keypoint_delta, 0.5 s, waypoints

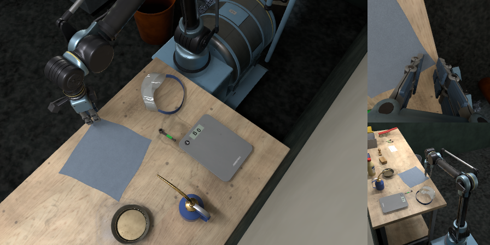R -328 904 449, 0 100 0, -37 0 93, 29. Camera 1858, 0 91 42, 100 0 0

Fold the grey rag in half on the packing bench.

R508536499499500504502500495
